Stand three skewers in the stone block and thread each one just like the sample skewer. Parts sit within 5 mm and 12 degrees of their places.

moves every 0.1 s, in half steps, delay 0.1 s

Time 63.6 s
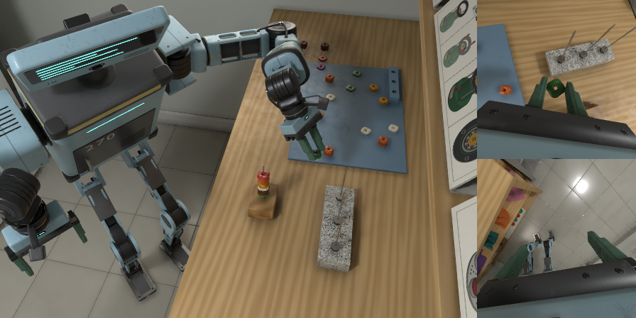C549 R396707363500600500422500438110e321645380 L545725440544582464438499422033e528700530

L510476396499490498500
L513476393499490498500
L514480390499488498500
L515482392499488498500
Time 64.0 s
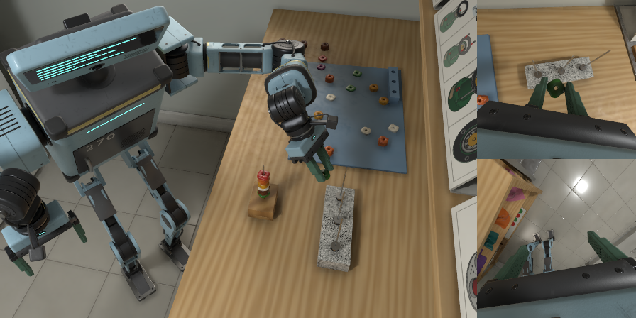C549 R396707363500600500422500438110e321645380 L548719416547582468445499417033e528697504

L515484398499490498500
L517486410499490498500
L518492426499492498500
L519498445499496498500
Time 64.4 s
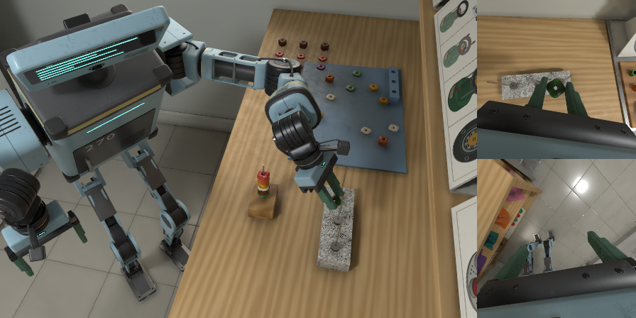C549 R396707363500600500422500438110e321645380 L551716395550582473452500412033e521693482

L516504465
L512504483
hold
hold
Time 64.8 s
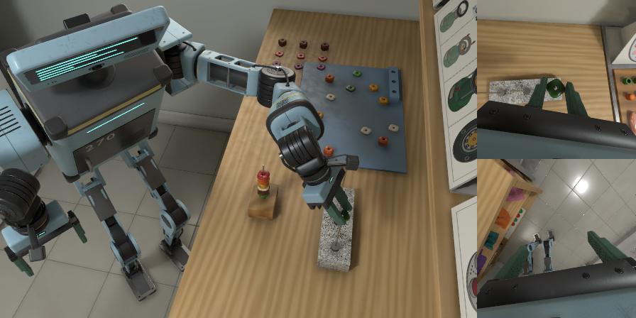C549 R396707363500600500422500438110e321645380 L553716388551582473453500412033e518693477

L501500502500498500500
hold
hold
L500504500
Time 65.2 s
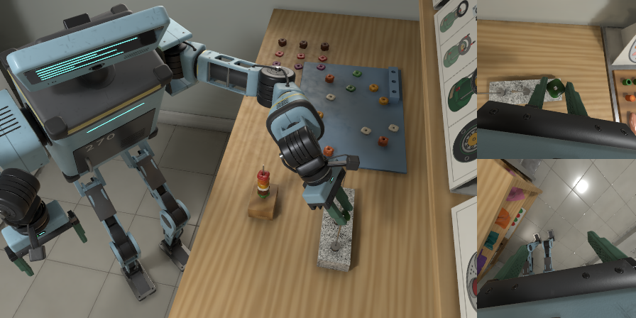C549 R396707363500600500422500438110e321645380 L553716388551582473454500411033e518693477

L500508500
L502516499
L499524498
L499536498
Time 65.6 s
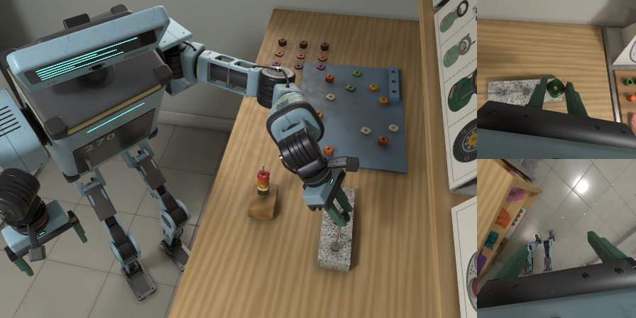C549 R396707363500600500422500438110e321645380 L554718388551582473454500411033e518694477

L500546500
L502560504
L503574505
L500580504
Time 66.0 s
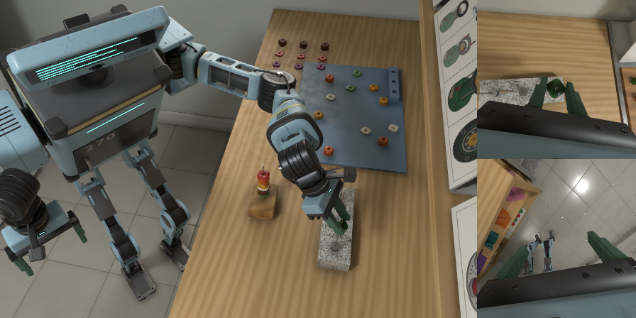C549 R396707363500600500422500438110e321645380 L554730389551582473454500411033e519701479

L496578502
L495568498
L498554496
L501532497
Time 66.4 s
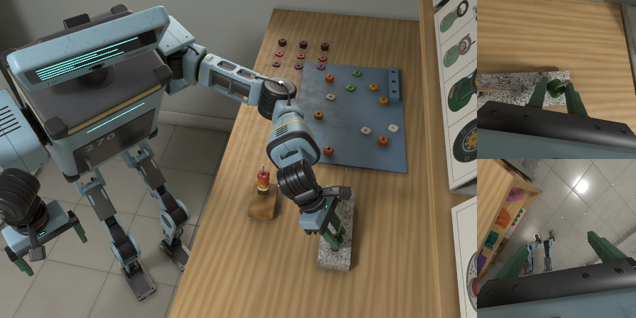C549 R396707363500600500422500438110e321645380 L553746389551582474454500411033e519708480

L502516499
L500506500
hold
hold
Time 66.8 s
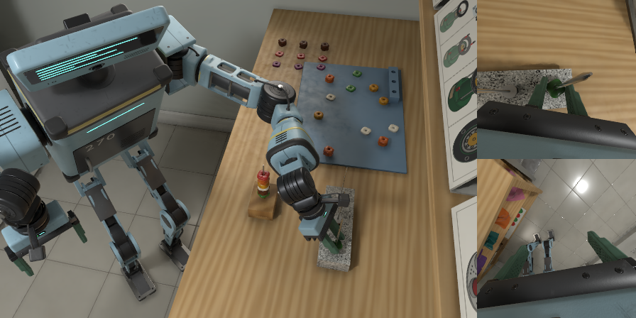C549 R396707363500600500422500438110e321645380 L553749388551582473454500411033e519709480

L500502500500500500515
L502502499
hold
hold
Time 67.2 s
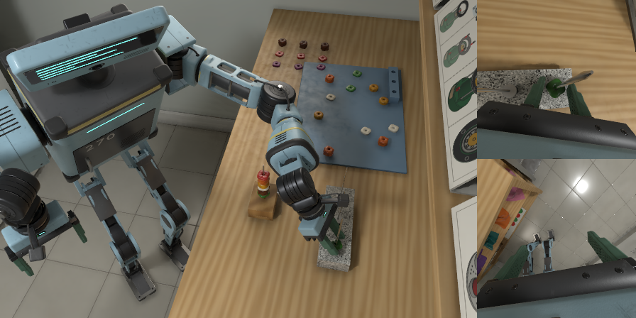C549 R396707363500600500422500438110e321645380 L554750388551582473454500411048e518709480

L498496501e504492503
L489490505
L478482514
L469464527500502500500
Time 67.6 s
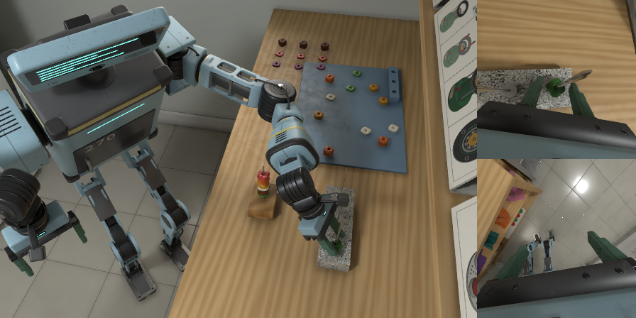C549 R396707363500600500422500438110e321645380 L552748389551582473454500411048e520708482

L470448542
L475432557501502502500
L483424567501504502500
L493424575500504500500
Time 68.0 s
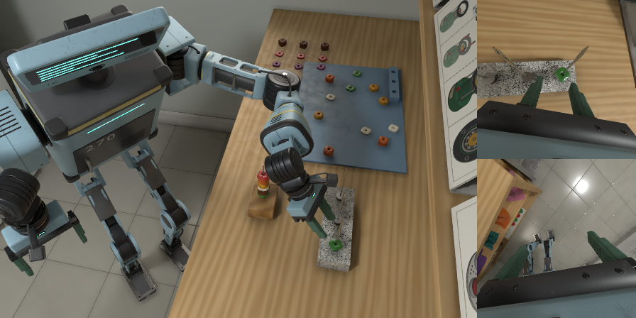C549 R396707363500600500422500438110e321645380 L546738398551582472452500412048e523705489

L501426580501504502500
L509430583501504502500
L514438585501504502500
L518442589501504502500
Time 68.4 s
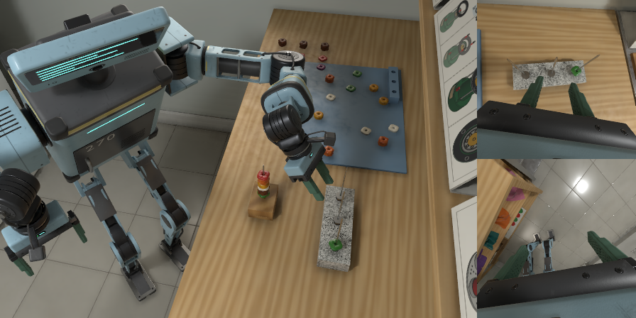C549 R396707363500600500422500438110e321645380 L546720417549582470449500414048e529698509

L522448592500504500500e503474586
L525452593500504500500
L527456592501504502500
L529460593503504501500
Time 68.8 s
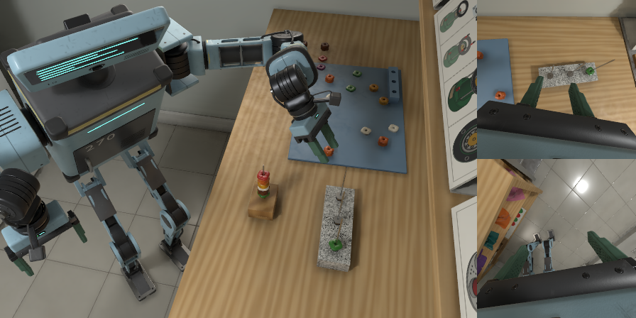C549 R396707363500600500422500438110e321645380 L551709437548582469446499416048e528694528

L531464592502504499500
L532466594500504500500
L533470596500504500500
L535474596500504500500
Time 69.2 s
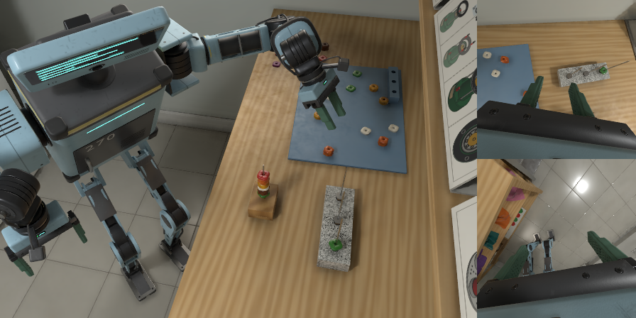C549 R396707363500600500422500438110e321645380 L558701458547582467444500417048e524693546

L535478596500504500500
L535480599500504500500
L536482603500504500500
L536486601500504500500
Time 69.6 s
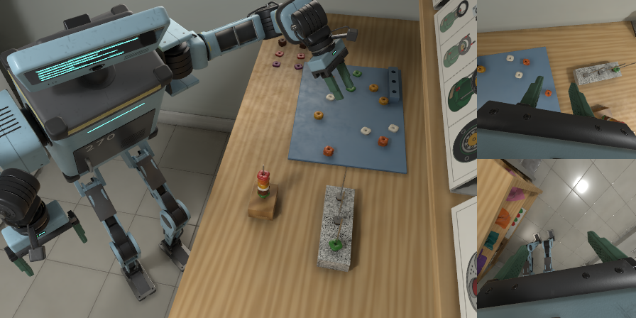C549 R396707363500600500422500438110e321645380 L566696479546582466441500419048e517693561

L536492601501504502500
L535500596501504502500
L535506596500504500500
L535514596500504500500e465508542
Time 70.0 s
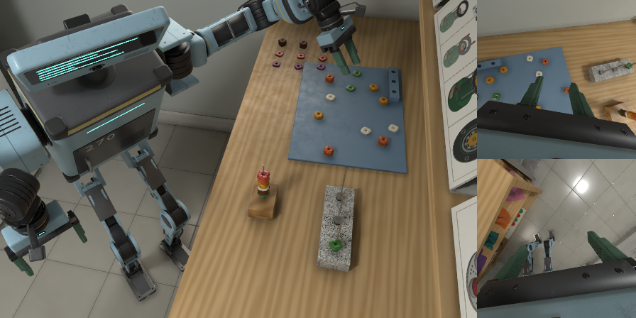C549 R396707363500600500422500438110e321645380 L574695501544582464438499421048e509692573

L536520598500504500500
L538524597500504500500
L538532597502504499500
L533542591502504499500
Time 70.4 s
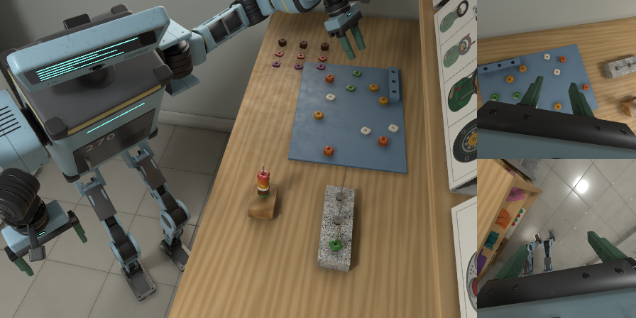C549 R396707363500600500422500438110e321645380 L582700523543582463435499424048e502694580

L528554587500504500500
L526566579500504500500e474514520
L524574569
L521584554500504500500
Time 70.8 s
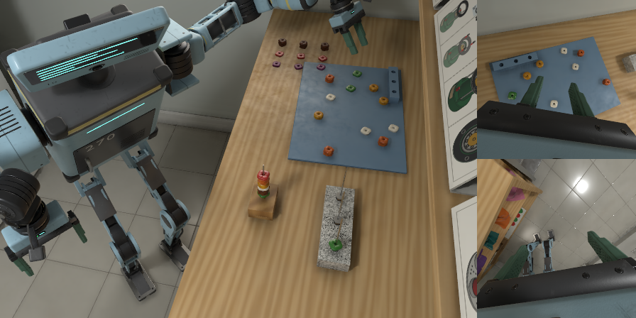C549 R396707363500600500422500438110e321645380 L588711539542582462433499426048e498695584

L519594542500504500500
L512600532499504498500e491514509
L506602524500504500500e492518506
L503596514500504500500e493514504
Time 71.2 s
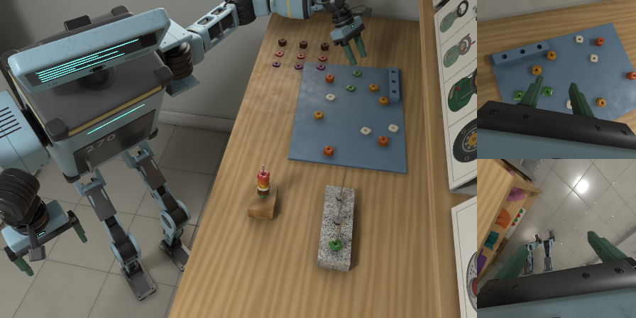C549 R396707363500600500422500438110e321645380 L592734549541582460431499428048e494698586

L502584508e498512501
L499564503e498510501
L497544499
L498524501
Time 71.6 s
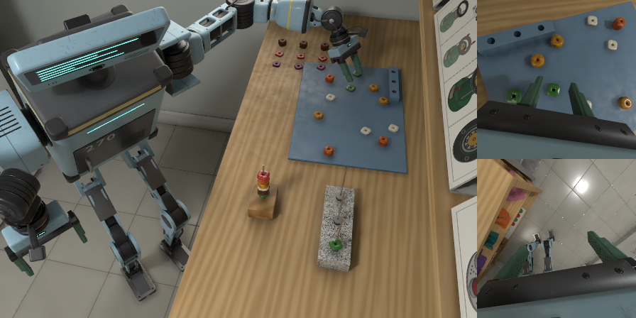C549 R396707363500600500422500438110e321645380 L592750551540582459430499429048e494700586

hold
L500500500500502500500
hold
hold
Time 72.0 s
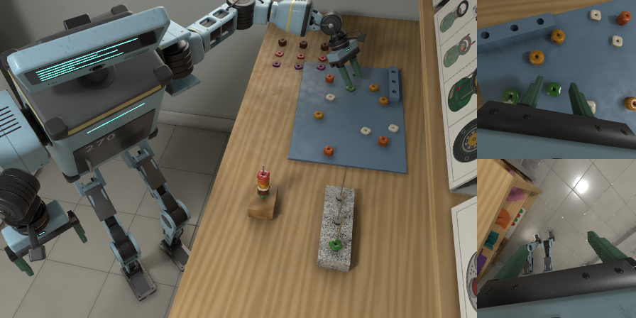C549 R396707363500600500422500438110e321645380 L592752551540582459429499430048e494700586

L499518498
L499534498
L500538500
L498534501
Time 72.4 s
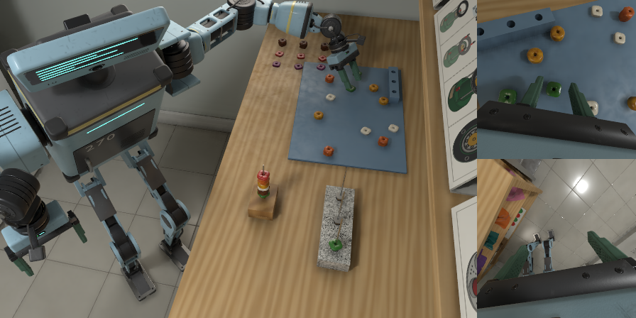C549 R396707363500600500422500438110e321645380 L592757551540582459429499430048e495701586

L498522501
L498510501
hold
hold
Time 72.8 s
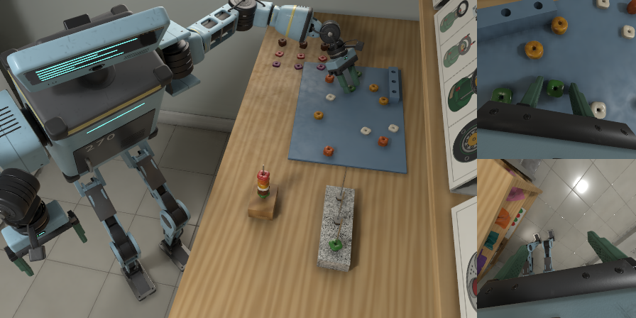C549 R396707363500600500422500438110e321645380 L592761551541582459429500429048e495701586

L499504498501502502476
hold
L500504500500500500500
L499504498
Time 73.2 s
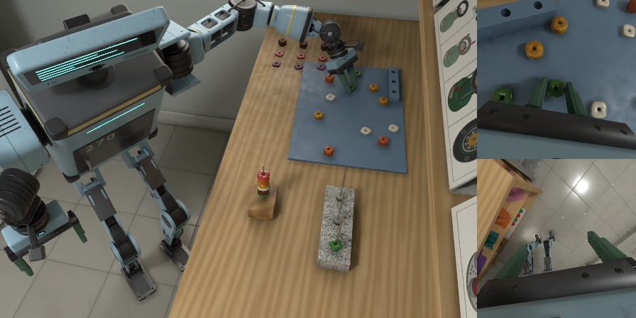C549 R396707363500600500422500438110e321645380 L592761551540582459429500430033e495701586

L499500498
L499486498
L499466498e496498505
L497444490500498500500e493498504
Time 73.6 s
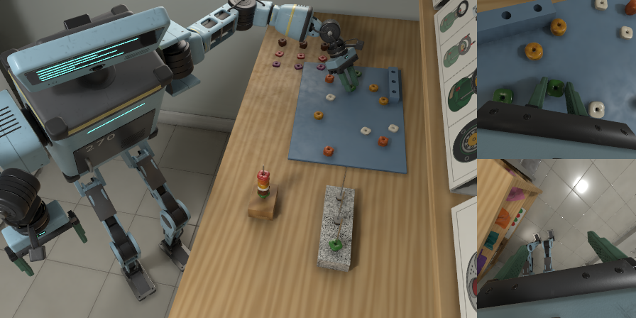C549 R396707363500600500422500438110e321645380 L592759551540582459429500430033e495701586

L494428476500496500500
L489420456500496500500
L484418438501494502500
L482424424501494502500
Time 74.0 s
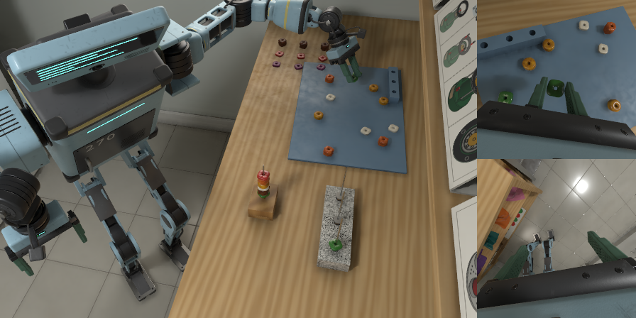C549 R396707363500600500422500438110e321645380 L589740542542582461432500427033e493697587

L481436418500494500500e513494491
L478446412
L474452410498494501500
L473460406500494500500
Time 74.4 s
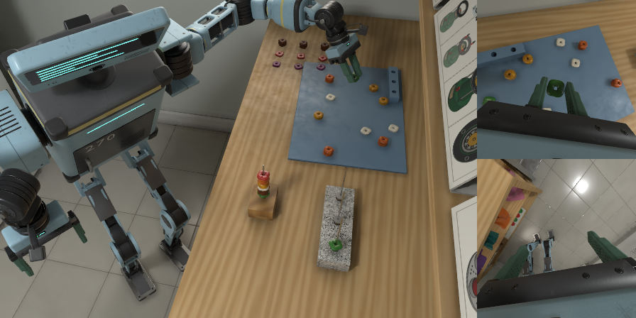C549 R396707363500600500422500438110e321645380 L585729525543582462434500425033e495696586

L473470406500494500500
L472472400500494500500
L473474397500494500500
L473480399498496501500
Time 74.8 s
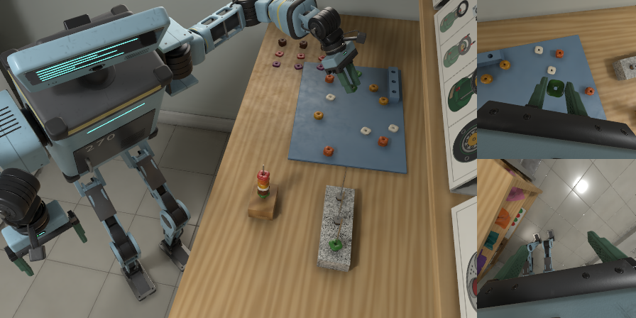C549 R396707363500600500422500438110e321645380 L579722504545582465438500422033e502694580

L474484401498496501500
L474484401500494500500
L473484397500494500500
L473486395500494500500
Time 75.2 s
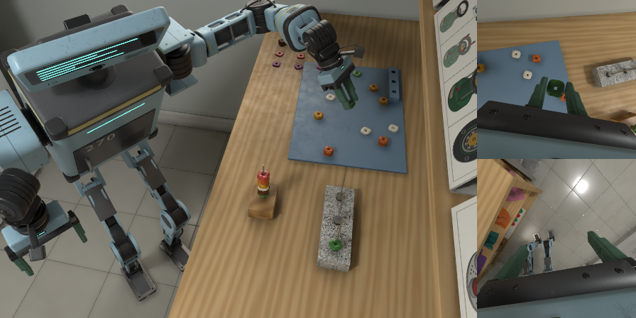C549 R396707363500600500422500438110e321645380 L572717479546582466442500419033e515695565

L475488394500494500500e550496417
L475490394500494500500e545490412
L473492390499494498500
L472492393499494498500
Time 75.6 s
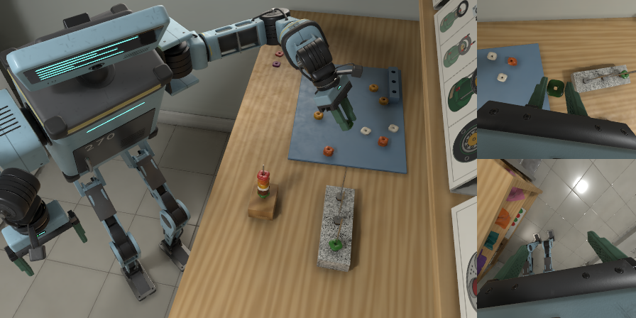C549 R396707363500600500422500438110e321644380 L567715459547582468445500416033e523694550

L474490396500494500500
L479494396500494500500
L480498394500494500500
L480502394500494500500e504488393
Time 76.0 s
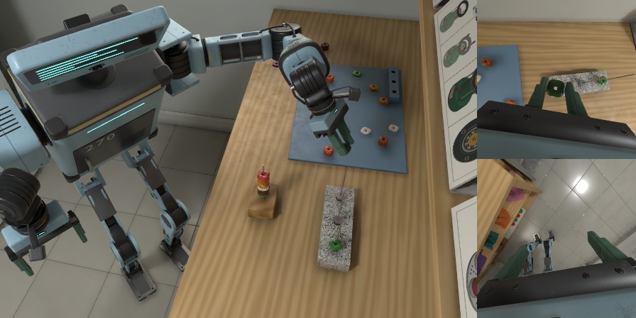C549 R396707363500600500422500438110e321645380 L561714432549582471450500414033e529693522

L481504395499496498500
L486506406499496498500
L494510422500496500500
L499512445
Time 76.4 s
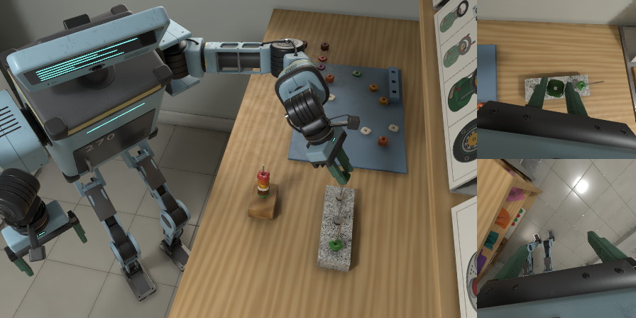C549 R396707363500600500422500438110e321645380 L558715412550582473453500412033e527691501

L502510465
L501506484499500498500
hold
hold
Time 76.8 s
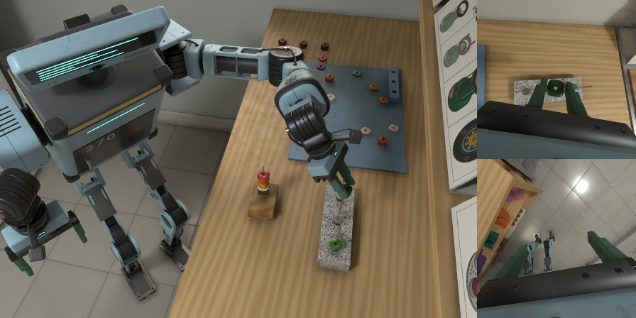C549 R396707363500600500422500438110e321645380 L558717407551582473453500412033e526691497

hold
L502502504
L503506505
L502512504
L501520502
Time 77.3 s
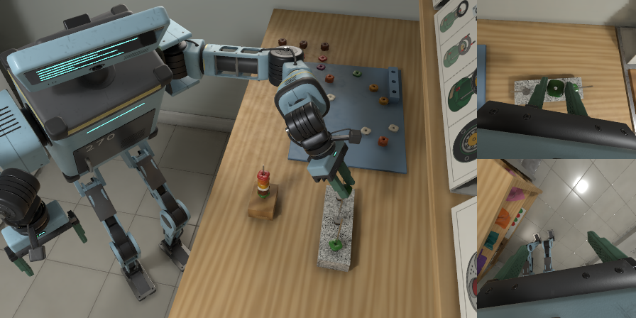C549 R396707363500600500422500438110e321645380 L558718408551582473453500412033e526692498

L503534501
L503548501
L500562500
L497574499
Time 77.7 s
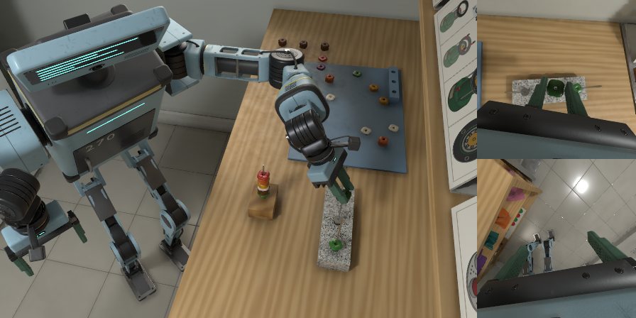C549 R396707363500600500422500438110e321645380 L559725408551582473453500412033e527695499

L497580499
L498578501e500530509
L499568503e500522504
L498550501
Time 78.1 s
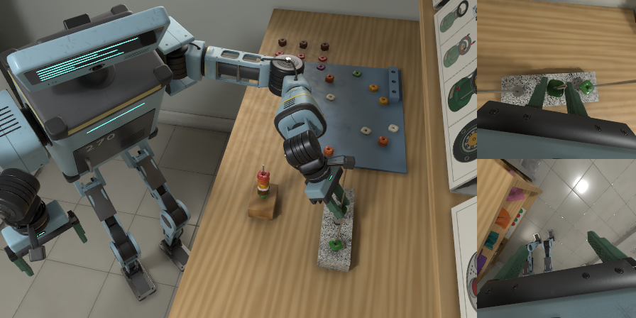C549 R396707363500600500422500438110e321645380 L558743408551582473453500412033e527703500

L500532500
L501514497
hold
hold
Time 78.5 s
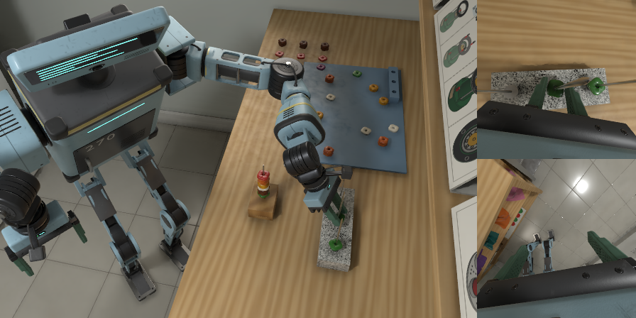C549 R396707363500600500422500438110e321645380 L558749408551582473453500412033e527705500

hold
L500500500500498500515
hold
hold
L499500503
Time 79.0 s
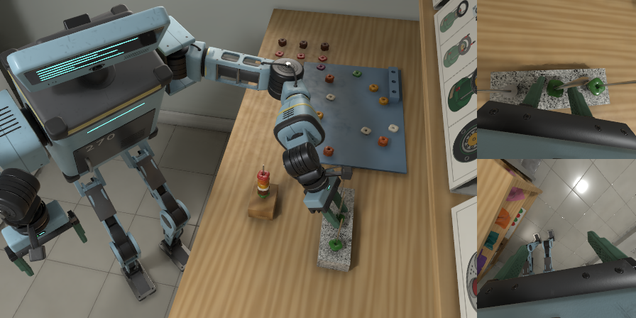C549 R396707363500600500422500438110e321645380 L558749408551582474454500411048e526705500

L494496505
L482490514
L475478531500498500500
L471470553500494500500
